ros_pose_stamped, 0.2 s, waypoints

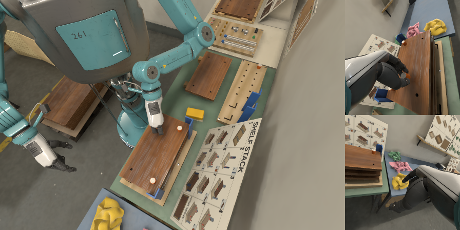R 437 -230 221, 2 25 -97, 100 5 3, 50, tips 15 2 124, 15 91 126, 6 43 74. L 433 89 187, -1 0 -100, -99 13 1, 12, tips 14 -31 124, 24 -58 125, 6 -59 125. Base. Camera 715 79 808, -44 12 -89, 38 92 -6
right_pose: {position: {x: 0.4366, y: -0.2304, z: 0.2209}, orientation: {x: -0.684, y: -0.719, z: -0.097, w: 0.078}}
right_gripper: {position: 0.0496}
right_thumb: {thumb_x: 0.0154, thumb_y: 0.0025, thumb_z: 0.1244}
right_index: {index_x: 0.0151, index_y: 0.0907, index_z: 0.1258}
right_middle: {middle_x: 0.0059, middle_y: 0.0434, middle_z: 0.0741}
left_pose: {position: {x: 0.4326, y: 0.0887, z: 0.1871}, orientation: {x: 0.658, y: -0.753, z: -0.004, w: 0.002}}
left_gripper: {position: 0.0121}
left_thumb: {thumb_x: 0.0144, thumb_y: -0.0314, thumb_z: 0.1240}
left_index: {index_x: 0.0243, index_y: -0.0583, index_z: 0.1248}
left_middle: {middle_x: 0.0059, middle_y: -0.0587, middle_z: 0.1247}
base: {forward: 0.0000, left: 0.0000, turn_left: 0.000}

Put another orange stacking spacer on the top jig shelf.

right_pose: {position: {x: 0.4367, y: -0.2305, z: 0.2209}, orientation: {x: -0.684, y: -0.719, z: -0.097, w: 0.078}}
right_gripper: {position: 0.0491}
right_thumb: {thumb_x: 0.0157, thumb_y: 0.0025, thumb_z: 0.1244}
right_index: {index_x: 0.0159, index_y: 0.0906, index_z: 0.1251}
right_middle: {middle_x: 0.0059, middle_y: 0.0435, middle_z: 0.0742}
left_pose: {position: {x: 0.4619, y: 0.0481, z: 0.1881}, orientation: {x: 0.638, y: -0.770, z: -0.001, w: -0.002}}
left_gripper: {position: 0.0000}
left_thumb: {thumb_x: 0.0145, thumb_y: -0.0402, thumb_z: 0.1219}
left_index: {index_x: 0.0236, index_y: -0.0549, index_z: 0.1236}
left_middle: {middle_x: 0.0058, middle_y: -0.0540, middle_z: 0.1228}
